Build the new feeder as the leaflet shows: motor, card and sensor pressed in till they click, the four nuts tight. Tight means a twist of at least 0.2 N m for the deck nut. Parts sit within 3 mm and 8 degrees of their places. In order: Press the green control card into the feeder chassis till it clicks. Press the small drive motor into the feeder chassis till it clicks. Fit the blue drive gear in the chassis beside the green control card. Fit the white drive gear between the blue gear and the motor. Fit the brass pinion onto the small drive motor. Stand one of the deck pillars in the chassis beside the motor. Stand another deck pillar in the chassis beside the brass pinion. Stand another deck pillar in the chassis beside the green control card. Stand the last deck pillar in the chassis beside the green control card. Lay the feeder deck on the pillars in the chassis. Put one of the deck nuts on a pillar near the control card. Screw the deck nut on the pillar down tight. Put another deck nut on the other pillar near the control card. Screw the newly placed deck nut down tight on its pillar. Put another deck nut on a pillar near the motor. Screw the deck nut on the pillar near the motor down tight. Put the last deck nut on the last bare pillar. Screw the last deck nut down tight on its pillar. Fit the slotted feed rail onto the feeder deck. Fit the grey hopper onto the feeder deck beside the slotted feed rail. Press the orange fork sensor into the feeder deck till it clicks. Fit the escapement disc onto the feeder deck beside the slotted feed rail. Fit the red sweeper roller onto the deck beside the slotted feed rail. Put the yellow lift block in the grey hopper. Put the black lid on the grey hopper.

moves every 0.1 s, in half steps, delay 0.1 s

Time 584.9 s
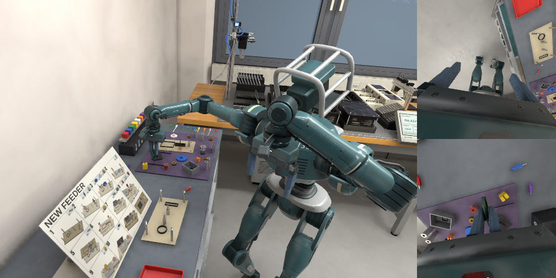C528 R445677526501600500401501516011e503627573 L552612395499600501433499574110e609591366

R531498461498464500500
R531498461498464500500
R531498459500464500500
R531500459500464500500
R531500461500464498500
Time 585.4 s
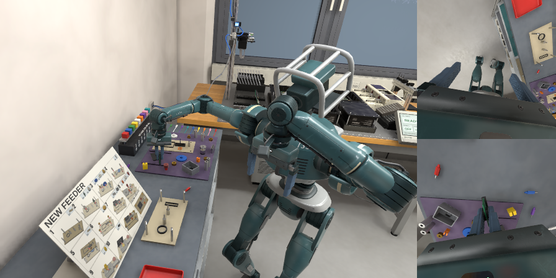C528 R454676515501600500402501482011e503626573 L552612395499600501433499574110e609591366

R529500460500464498500
R528498458500464500500
R528498456500464500500
R528498456500464500500
R526500456500464500500
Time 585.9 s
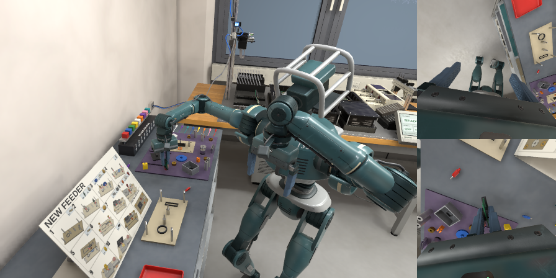C528 R461676505501600501412501453011e500625570 L552612395499600501433499574110e609591366

R524500455500464500500
R521500453500464498500
R521500451500464498500e476480470 Le502500500
R520500447498464500500
R516496446498464502500
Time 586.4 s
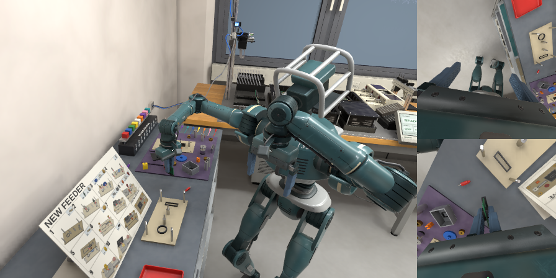C528 R468676491501600501435502424011e494622563 L552612395499600501433499574110e609591366

R514500446500466500500
R511502443500466498500
R511502441500464500500
R511502441500462500500
R509512441498464500500
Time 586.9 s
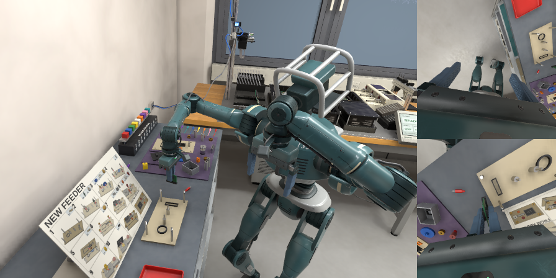C528 R471676478501600502461502408011e487617551 L552612395499600501433499574110e609591366

R510528445498468500500
R505544464500478500500e486498462
R503554483500490500500
R499544496
R500530500
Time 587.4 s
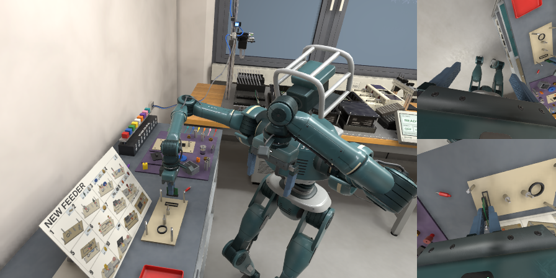C528 R473686466500600502484502401011e482616539 L552612395499600501433499574110e609591367

R500514500
R500504500500498500500
hold
R500500500500500500500
hold
R500504500
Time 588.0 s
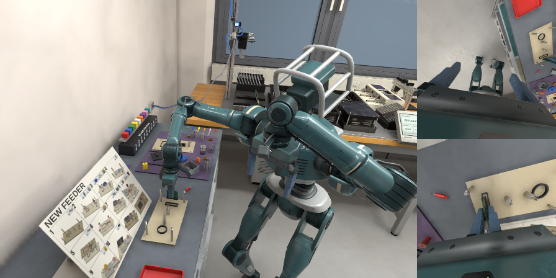C528 R473689466500600501485501401011e482617539 L552612395499600501433499574110e609591367

R498508500
R498514500
R498518500
R498518498
R498514498
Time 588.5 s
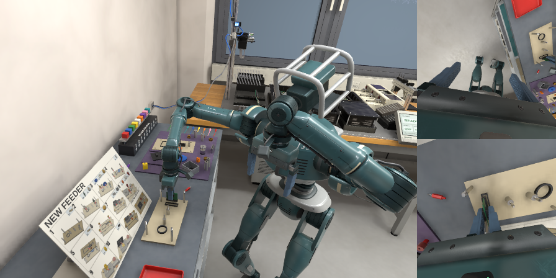C528 R473692466500600501485501401011e481618538 L552612395499600501433499574110e609591367

R500510498
R500508500
hold
hold
hold
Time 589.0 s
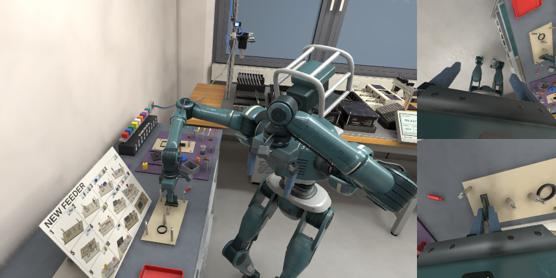C528 R473695466500600501485501401011e481619538 L552612395499600501433499574110e609591367

R500500498
R500502498
R500504498
R500504500
R500504500
R500504500
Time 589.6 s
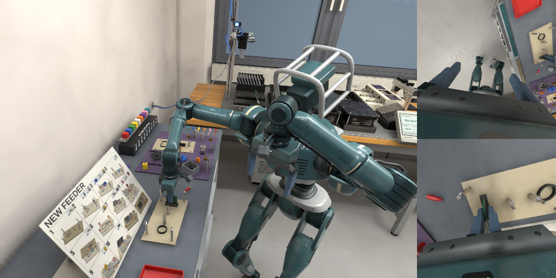C528 R472695466500600501485501401011e481619537 L552612395499600501433499574110e609591367

R500504500
R500504500
R500504500
R500504500
R500504500
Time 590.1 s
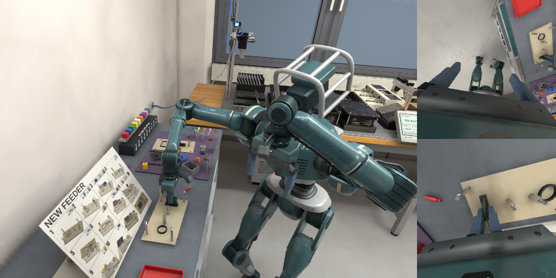C528 R472696466500600501485501401011e481619537 L552612395499600501433499574110e609591367

R500506500
R500508500
R500500500
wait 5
R500500502
R503500504
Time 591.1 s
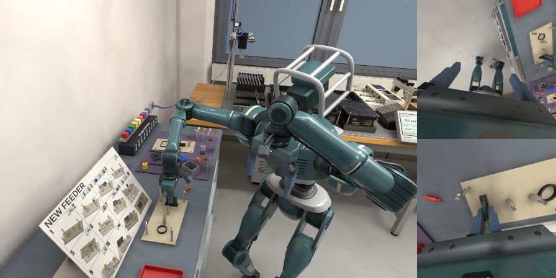C528 R472696466500600501485501401011e481619537 L552612395499600501433499574110e609591367

hold
R500500500
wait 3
R500504500
R500506500
R500510500
hold
R500508500
hold
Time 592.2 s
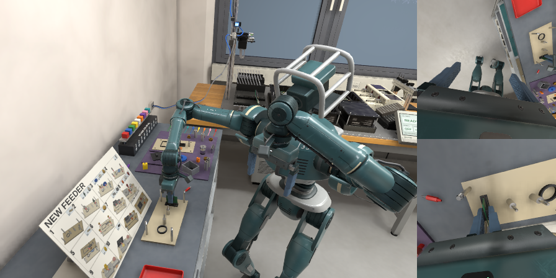C528 R473697466501600501485501401011e481620537 L552612395499600501433499574110e609591367

hold
R500506502
hold
R502508502
R502508500
hold
R502508498
R500508498
R498506500
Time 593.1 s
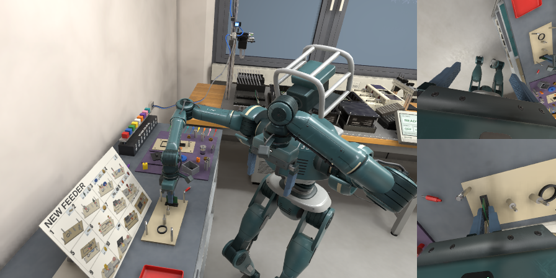C528 R473697466500600501485502401011e481620537 L552612395499600501433499574110e609591367

hold
R496508501
R494508503
R495508505
R497506507
R498504502
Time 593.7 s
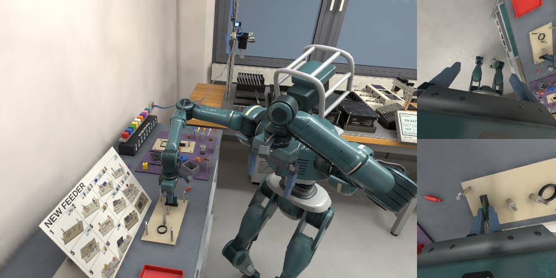C528 R472697466501600501485501401011e481620537 L552612395499600501433499574110e609591367

R498502500
R498506500
R500510500500500500500
R500510500
R498512500
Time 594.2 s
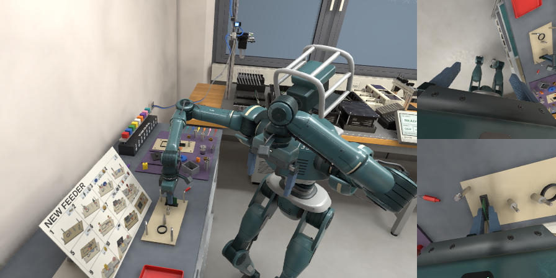C528 R472698466500600501485501401011e481620537 L552612395499600501433499574110e609591367

R498514500
R500516500
R500518502
hold
R500518502502500498500
R501520504
hold
R498502500500500500500
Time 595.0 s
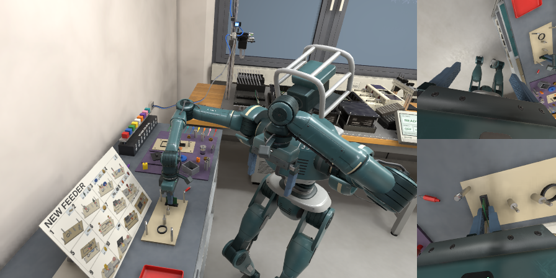C528 R472698466500600501485501401011e481620537 L552612395499600501433499574110e609591366

hold
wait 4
R498500500
hold
R498498500
hold
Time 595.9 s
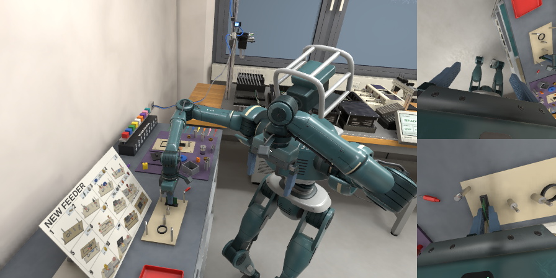C528 R472698466500600501485501401011e481620537 L552612395499600501433499574110e609591367

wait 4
R498498500500500500514
R498498500500500500511
hold
hold
R500492498
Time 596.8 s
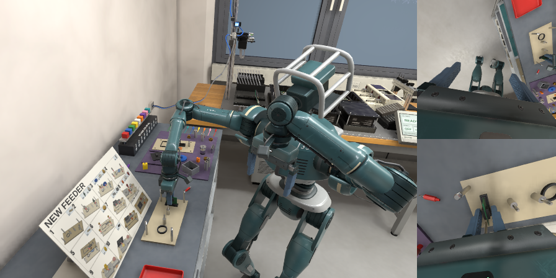C528 R472698466500600501485501401022e481620537 L552612395499600501433499574110e609591367

R500476498
R502454500
R502432502
R498428519500506500500
R493446550502518500500
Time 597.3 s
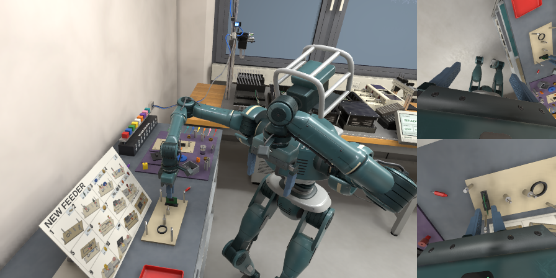C528 R472686467500600501485501401022e482618539 L552612395499600501433499574110e609591367

R489468578502526500500
R487486590500530498500
R488496596500532500524
R490500596500532500500
R494500593500532500500
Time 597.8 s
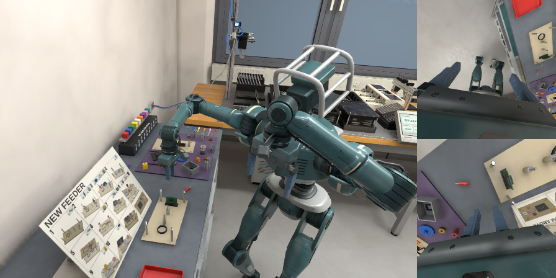C528 R469680489501600501460501408032e490621558 L552612395499600501433499574110e609591367

R496502595502532500500
R502502593502534500500
R508502592502536500500e566536556
R513502589502534500500
R519502586500534500500
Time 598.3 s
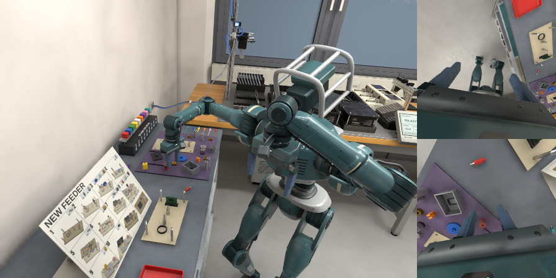C528 R470680513501600501433501426046e507629576 L552612395499600501433499574110e609591366

R525500585500534500500
R530500582502534500500e576534536
R534500579502534500500e575524530
R537500576500536500500e581504531
R543502575500536498500e585486528
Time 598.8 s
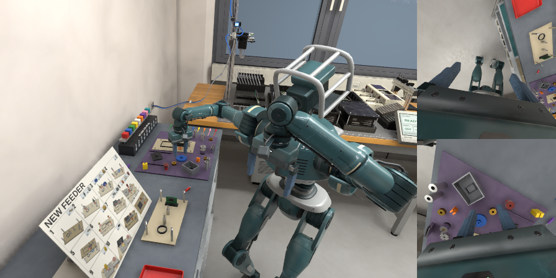C528 R476680533501600500415501448046e528638587 L552612395499600501433499574110e609591367

R547502572502534498500e586482522
R548502570502534500500e589476517
R550502570502534500500e592482513
R552500567500534500500e591494505
R554502567500536500500e589486499
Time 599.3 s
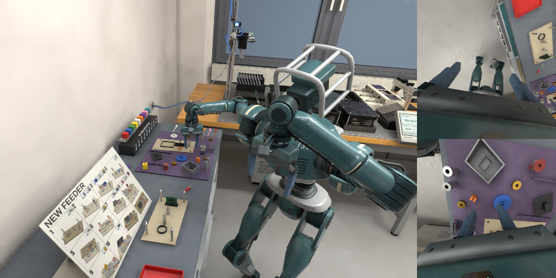C528 R490681555502600500402502481046e552634592 L552612395499600501433499574110e609591366

R546502556500530500500e577472497
R530500537500518500500e548466497
R514500520502510498500e518418499
R503500507e500398498
R500502502e495438497
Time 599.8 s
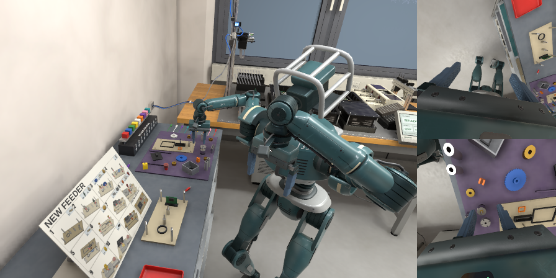C528 R499681565502600500400502501046e568624592 L552612395499600501433499574110e609591367

Re500486498
hold
hold
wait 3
R497500496 B501500498
R495500495500498500500 B501501495
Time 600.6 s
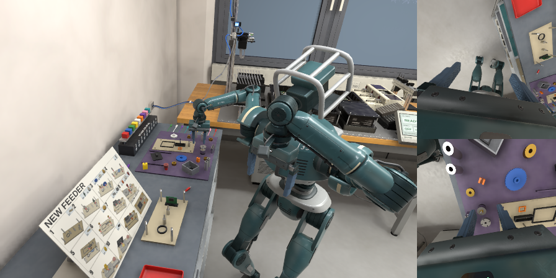C528 R499681565502600500400502501046e568616591 L552612395499600501433499574110e609591367

R492500491500496500500 B502501492
R490500490 B502501490
R488500488500496500500 B503501488
R485500487500494500500 B503502486
R485500485500492500500 B503502484
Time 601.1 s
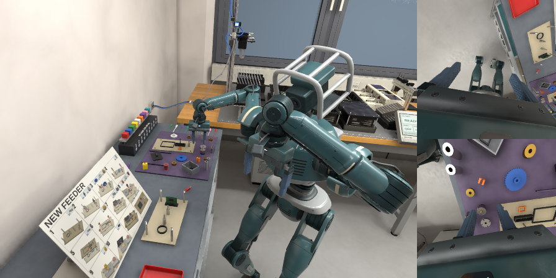C528 R498681565502600500400502502046e567616592 L549612395499600501435499576110e605591366

R484500483500492500500 B504502482
R482500481500494500500 B505502481
R480500480500492500500 B505502480
R479500478500492500500 B505502479
R479500478498492502500e472508503 B505502477
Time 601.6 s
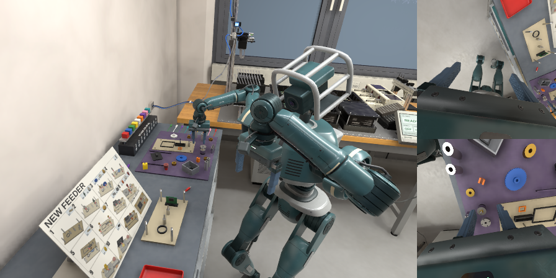C528 R498681565502600500400502501046e567615593 L542612397500600501440499580110e596591363

R477500478498490500500e470510504 B505503476
R477500478500490500500e468506504 B505503476
R477500476500490500500e468504504 B505503477
R477500476500492500500e468502504 B506502477
R477502478500492500500 B506502477
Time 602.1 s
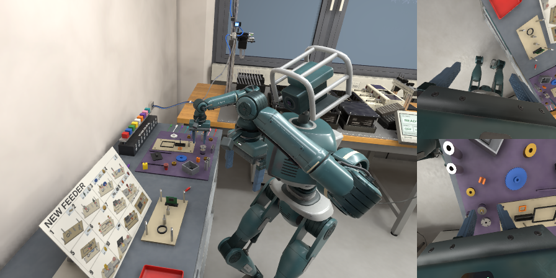C528 R499681566502600500400502502046e567617595 L534612399500600501447499585110e585591361

R478500480500492500500 B505502478
R480500481500492500500 B504503479
R484500481500492500500 B504503481
R484500481500492502500 B504502482
R483500485500494502500 B504501484
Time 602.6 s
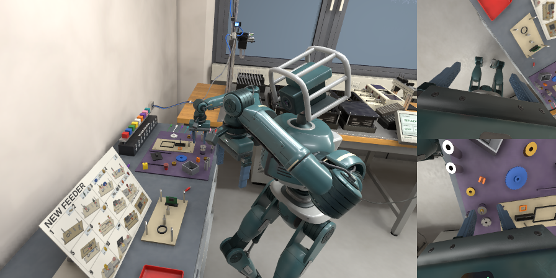C528 R499681566502600500400502502046e567617595 L526612403500600501455499589110e574591360

R485500487500494500500 B504501485
R488500488500494500500 B503502487
R490500490500496500500 B502502489
R495500493500498500500 B502501492
R497500494500498500500 B501500494
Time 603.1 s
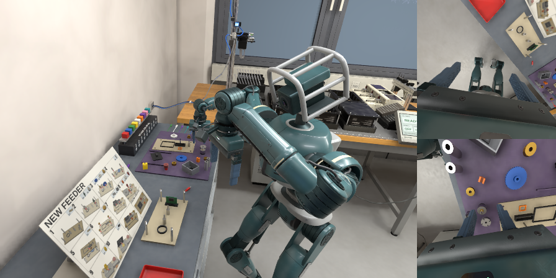C528 R499681566502600500400502502046e567618596 L521612405500600501460499591110e567591360

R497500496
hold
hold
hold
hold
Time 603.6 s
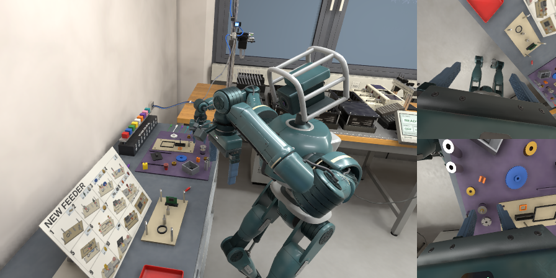C528 R499681566502600500400502502046e568618596 L520612406500600501461499592110e565591361

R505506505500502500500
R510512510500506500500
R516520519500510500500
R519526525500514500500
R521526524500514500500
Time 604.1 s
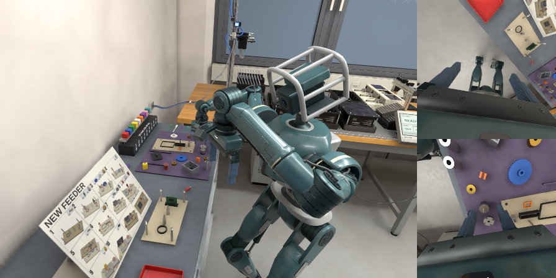C528 R502684569502600500400502508046e570617596 L520612406500600501461499592110e565591361

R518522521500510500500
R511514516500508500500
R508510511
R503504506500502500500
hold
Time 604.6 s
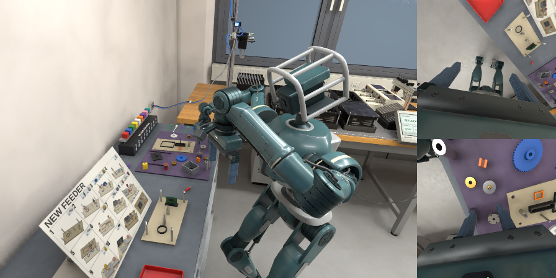C528 R505689574502600500401502515046e575616595 L520612406500600501461499592110e565591361

R500500500
hold
R500500498500500500494
R497502493500496500500
R491504485500492500500
R487506476500486500500
R482508469500482500500
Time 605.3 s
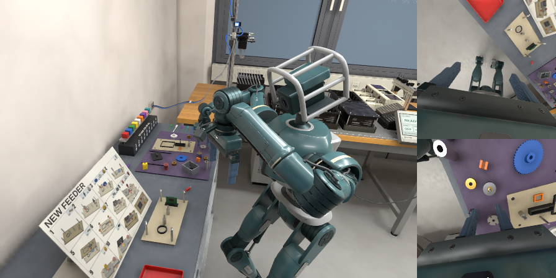C528 R504689572502600500401502513040e574616595 L520612406500600501461499592110e565591361

R481508467500482500500e468512504
R484506472500484500500
R490504482500488500500
R494502489500492500500
hold
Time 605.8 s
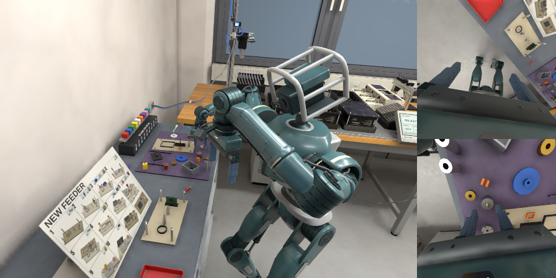C528 R501691565502600500400502498040e566618596 L520612406500600501461499592110e565591361

R498500498
hold
R500500500
R500502500
R500506500
R500514498
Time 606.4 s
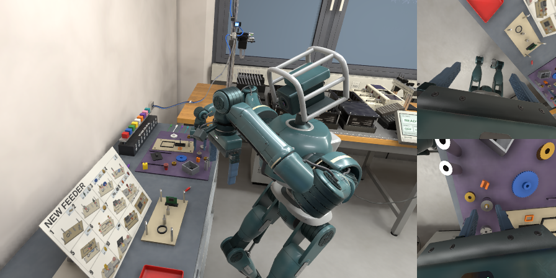C528 R500691564502600500400502497040e565618596 L520612406500600501461499592110e565591361

R498524498
R498532500
R500532500
R500526498
R500518500
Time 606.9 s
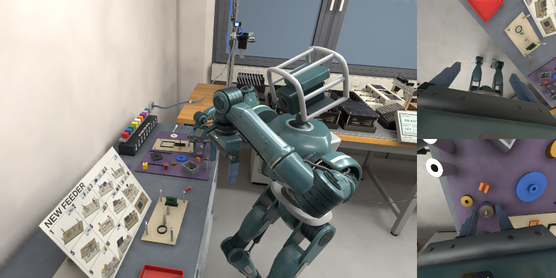C528 R500698564502600500400502496040e563618596 L520612406500600501461499592110e565591361

R500512500
hold
R500502500
R500500500500500502460
hold
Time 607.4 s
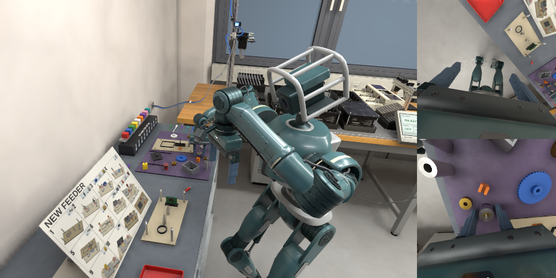C528 R500701564502600500400502497040e562618596 L520612406500600501461499592110e565591361

R500500500500500500500
hold
hold
hold
R500484500
R500464500e516504501
